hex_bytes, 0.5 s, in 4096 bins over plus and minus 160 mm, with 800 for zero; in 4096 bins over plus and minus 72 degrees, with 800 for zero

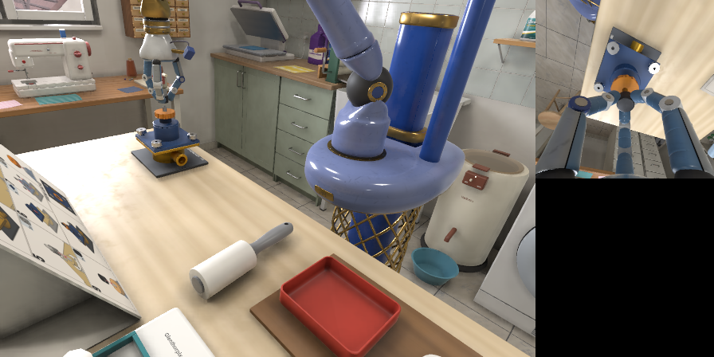R -255 229 831, 0 100 0, -83 0 -56, 18, tips 0 -16 146, 15 9 145, -16 9 146. Base. Camera 410, 3 48 88, 100 -6 0

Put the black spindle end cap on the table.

86E7DD7B0800800800F95800800800800800800800800800800800800
